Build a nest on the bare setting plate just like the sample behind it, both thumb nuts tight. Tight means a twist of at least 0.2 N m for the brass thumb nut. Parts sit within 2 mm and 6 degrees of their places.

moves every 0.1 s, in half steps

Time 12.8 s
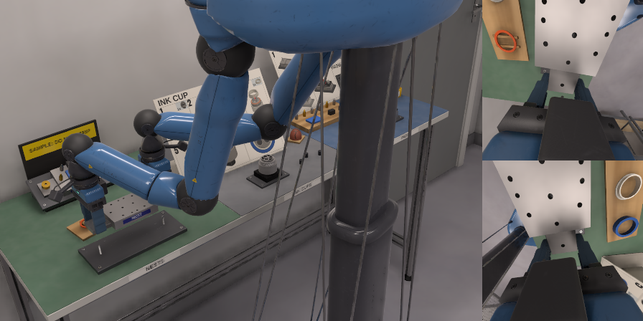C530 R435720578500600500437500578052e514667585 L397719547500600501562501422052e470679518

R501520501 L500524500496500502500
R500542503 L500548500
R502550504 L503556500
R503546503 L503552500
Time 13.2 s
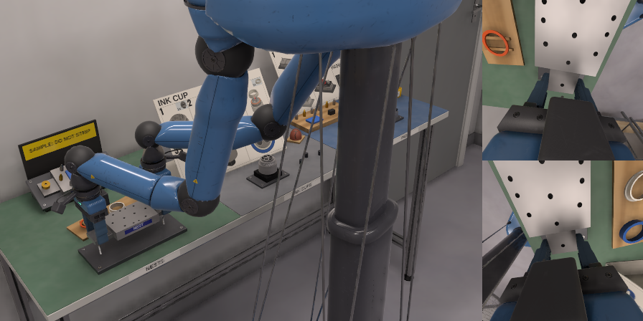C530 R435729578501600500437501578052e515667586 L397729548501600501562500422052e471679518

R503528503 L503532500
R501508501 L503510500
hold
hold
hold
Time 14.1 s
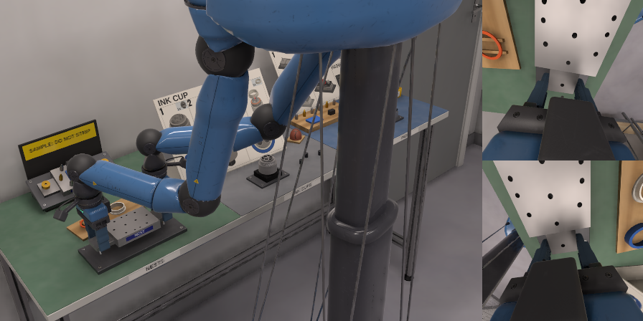C530 R435734578501600500438501578052e514667586 L397734548500600500562500422052e471679518

R501504501 L501508499
R501506501 L501510499
R501502501 L501506499
hold
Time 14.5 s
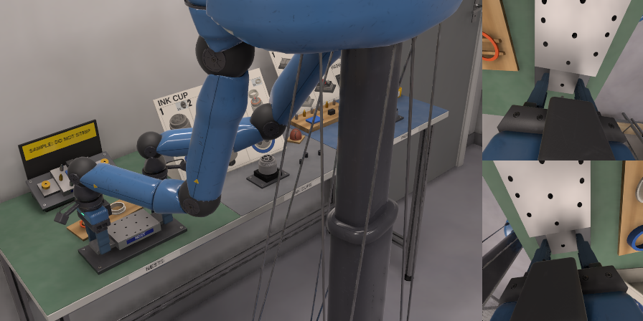C530 R435736578501600500438501578052e514667586 L397736548500600500562500422052e471679518

hold
hold
R501504501 L501508499
R501514501 L501518499
R501516501 L501520499
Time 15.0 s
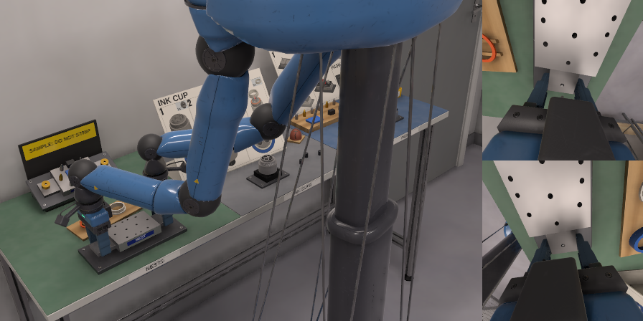C530 R435738578501600500438501578052e514667586 L397738548501600500562500422052e471679518

R501514501 L501516499
R501510501 L501512499
R501504501 L500508500
R501498501
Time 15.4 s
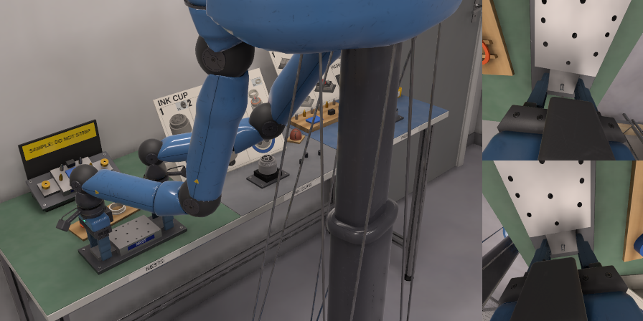C530 R435741578500600500438500578052e513666586 L397741548500600500562500422052e471679518

R501498501 L501502499
hold
hold
R501500501500500500512 L501506499500500500512
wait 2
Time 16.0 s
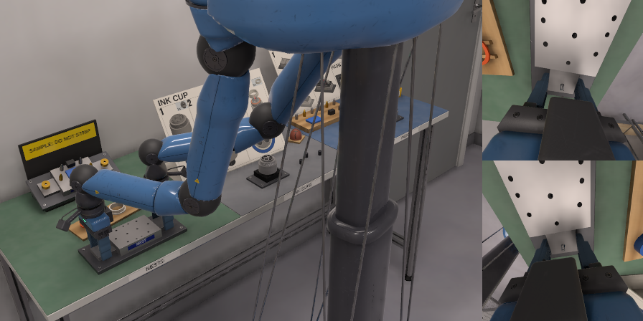C530 R435741578500600500438500578052e513666586 L397741548500600500562500422052e471679518

hold
hold
L501500501
R500486500 L501486501
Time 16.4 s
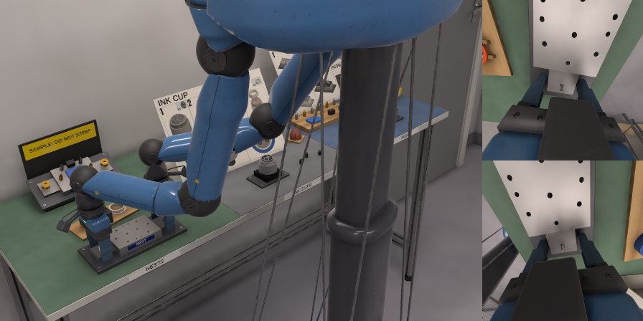C530 R435741578500600500438500578064e513667586 L397742547500600500562500422064e471679518

R500458500 L501458501
R501428501 L501430501
R506406503 L504408501
R522412520500498500482 L520414507500494500482
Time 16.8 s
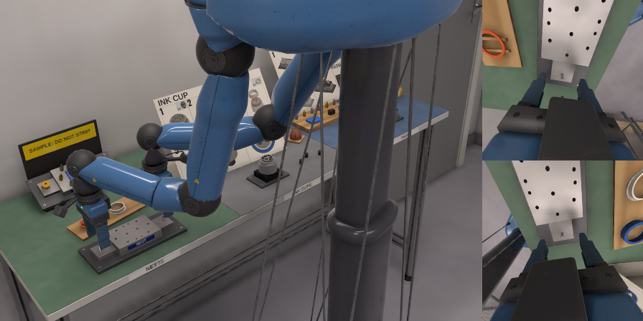C530 R436727579500600500438500578064e515668586 L397728548500600500562500422064e471679518

R547440547500494500500 L546438517499482499500
R569470567500492500500 L572464527499474499500
R578490575501492499500 L591486536500468500500
R581500578501492499500 L600498538501464499500
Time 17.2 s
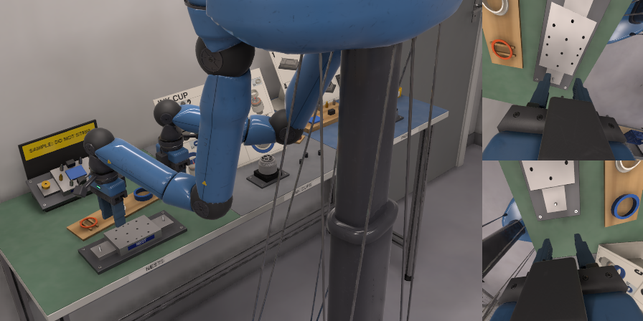C530 R448718592499600500434500575046e527674591 L411719553499600500575501434046e480681516

R581502578501490499500 L603500538500462497500
R579502576501490499500 L600500538500464497500
R578500578501492499500 L600502538501464499500
R578500578501492499500 L600502538501464499500
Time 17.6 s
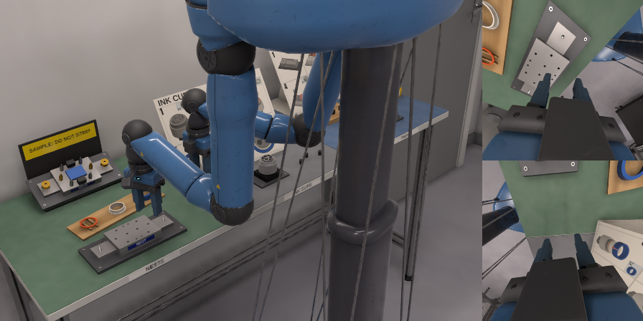C530 R464718607499600500429500571046e542679594 L431718561500600500589500455046e491682511

R578502578500492500500 L601502537501464499500
R578502578500492500500 L601502537501464499500
R581502578501490499500 L601502540500462497500
R581500578501490499500 L601500540500462497500
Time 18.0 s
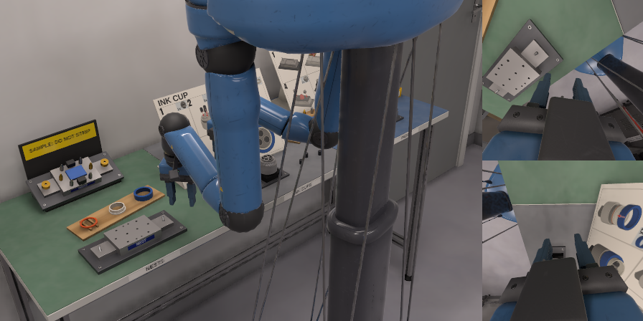C530 R481718624499600500425500566046e554681595 L453719570499600500598501481046e495682505

R578500578501492499500 L600500538501464499500
R574502574501492499500 L594502536501466499500
R566502567501492499500 L584502532500470497500
R548502548 L559500524500478497500
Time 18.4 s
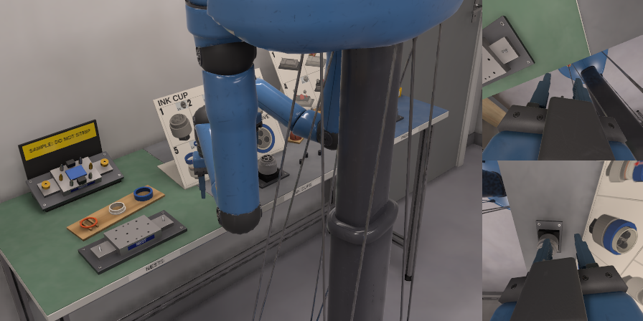C530 R497718641499600499421500561046e559682594 L474719578499600500600501508046e493682504

R523500523 L528500511
hold
hold
hold
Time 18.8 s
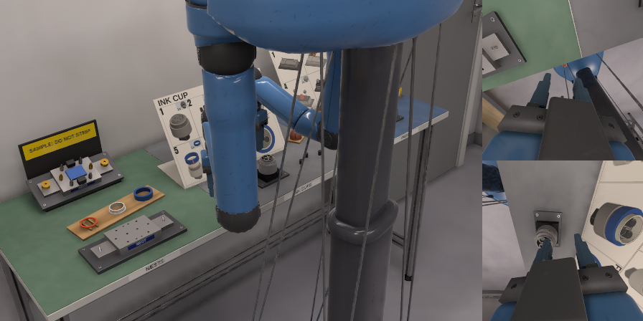C530 R502718645500600500420500560046e559682594 L479719580500600500599500514046e493682504

B500498499
B501492495
B503483488
B506475482
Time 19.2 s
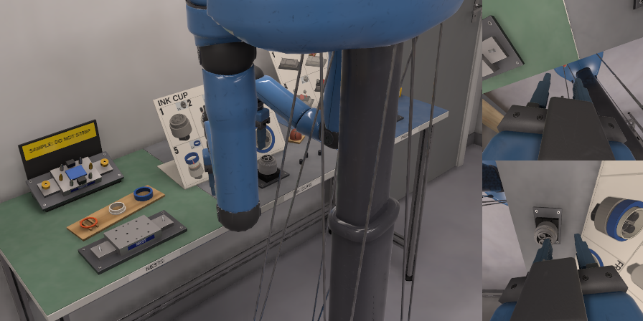C530 R505718648500600501421500561046e562682597 L481719583501600500599499512046e494682508

L506500508 B507467477
B508459472
B509453468
B510448464
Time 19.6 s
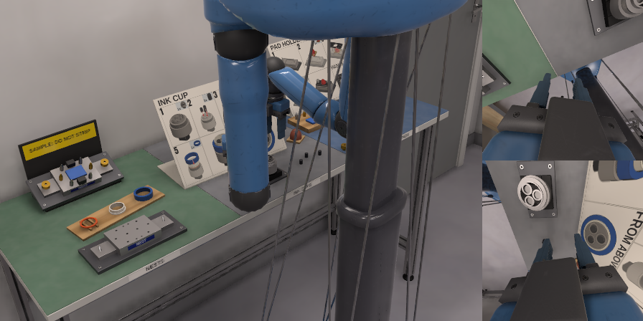C530 R524718667500600500426500568046e576682610 L495719604501600500600499504046e501682528

R503500500 B511444460
B511439457
B511437456
B512436455
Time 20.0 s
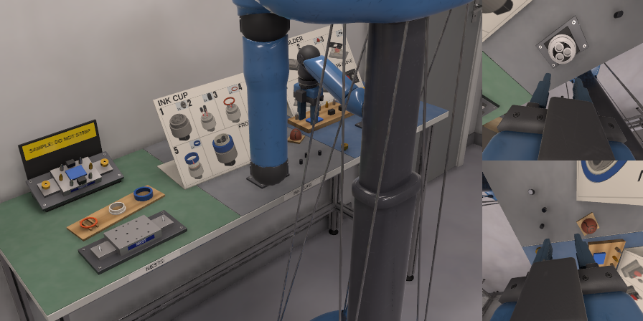C530 R555718691500600500436500577046e600682628 L519719632501600500600499491046e515682556

B512436454
B512436455
B511438457
B511442459
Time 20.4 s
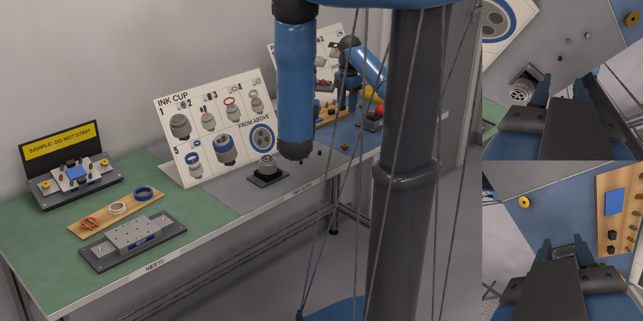C530 R592719712500600500447500585046e627682643 L548719660500600500597500478046e533682584

B510447462
B509452466
B508458471
B507465476
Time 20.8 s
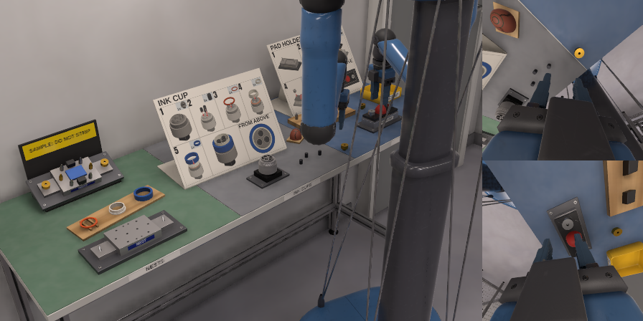C530 R623719724499600500456500590046e650682652 L573719677500600500595500467046e550682603

B506473481
B504482486
B503490493
hold
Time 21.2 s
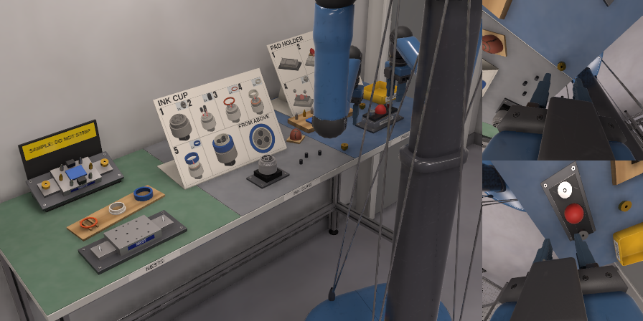C530 R636719729499600500460500592046e659682655 L584719683500600500593500463046e557682611

hold
hold
hold
hold
